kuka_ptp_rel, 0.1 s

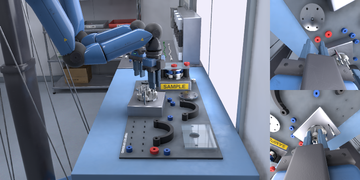R joints -19 15 92 0 -107 59, 498 -72 133, 0 0 -100, -64 -77 0, 20. L joints -15 1 107 0 -108 64, 425 126 119, 0 0 -100, 76 -65 0, 28. Torso joints 830. Base. Camera 509 -1213 560, -8 93 -37, 100 6 -5

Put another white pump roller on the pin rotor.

R: PTP_REL {A1 -0.07, A2 -0.07, A3 -0.32, A4 -0.01, A5 0.37, A6 0.07}
R: GRIP(12.7)
L: PTP_REL {A1 0.13, A2 0.00, A3 0.03, A4 0.02, A5 -0.04, A6 -0.12}
